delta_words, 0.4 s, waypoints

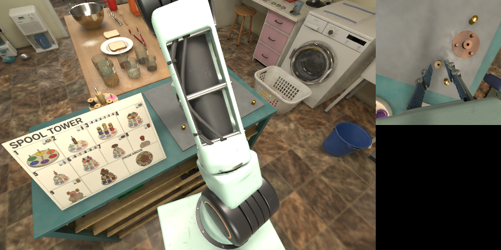R 2 618 542, 8 99 15, 91 -1 -42, 40. Base. Head -18 54. Camera 696, 0 81 58, 100 0 0

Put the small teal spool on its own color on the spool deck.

R right 1 down 30 tipaway 0 B500500500
